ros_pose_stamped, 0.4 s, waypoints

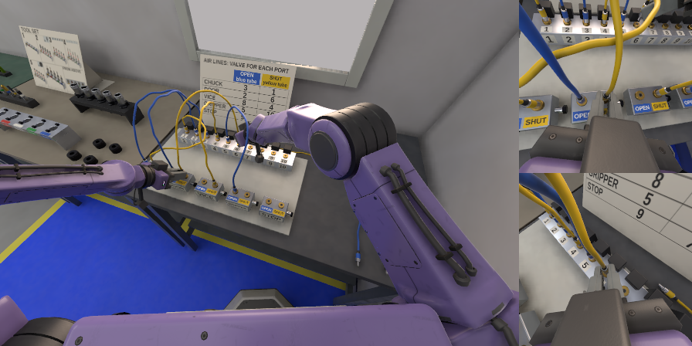R 694 58 952, 59 40 -71, 56 -83 1, 11. L 537 265 937, 57 -41 -71, -58 -81 0, 11. Base. Camera 123 -2 1486, 60 -2 -80, -3 -100 0
right_pose: {position: {x: 0.6944, y: 0.0577, z: 0.9516}, orientation: {x: -0.882, y: -0.274, z: -0.367, w: 0.110}}
right_gripper: {position: 0.0115}
left_pose: {position: {x: 0.5370, y: 0.2652, z: 0.9367}, orientation: {x: 0.879, y: -0.282, z: 0.365, w: 0.119}}
left_gripper: {position: 0.0115}
base: {forward: 0.0000, left: 0.0000, turn_left: 0.000}

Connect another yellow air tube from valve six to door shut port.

right_pose: {position: {x: 0.6945, y: 0.0574, z: 0.9371}, orientation: {x: -0.882, y: -0.274, z: -0.367, w: 0.111}}
right_gripper: {position: 0.0000}
left_pose: {position: {x: 0.5377, y: 0.2645, z: 0.9359}, orientation: {x: 0.879, y: -0.283, z: 0.364, w: 0.119}}
left_gripper: {position: 0.0000}
